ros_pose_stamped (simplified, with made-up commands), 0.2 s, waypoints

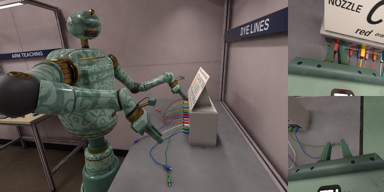R 446 -236 205, 60 16 -78, 26 -97 0, 30. L 549 423 157, 61 1 -80, 0 -100 -1, 13. Base. Camera 538 -751 528, -25 93 -28, 97 24 -8
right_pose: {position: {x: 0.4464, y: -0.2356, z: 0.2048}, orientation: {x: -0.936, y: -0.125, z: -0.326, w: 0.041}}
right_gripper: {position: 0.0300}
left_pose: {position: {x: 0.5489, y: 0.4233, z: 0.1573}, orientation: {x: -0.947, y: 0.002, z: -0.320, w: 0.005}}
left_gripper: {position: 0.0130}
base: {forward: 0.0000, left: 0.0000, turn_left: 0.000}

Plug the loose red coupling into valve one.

right_pose: {position: {x: 0.4466, y: -0.2356, z: 0.2048}, orientation: {x: -0.936, y: -0.125, z: -0.326, w: 0.041}}
left_pose: {position: {x: 0.5492, y: 0.4234, z: 0.1568}, orientation: {x: -0.948, y: 0.002, z: -0.320, w: 0.005}}
left_gripper: {position: 0.0300}
base: {forward: 0.0001, left: 0.0001, turn_left: 0.000}
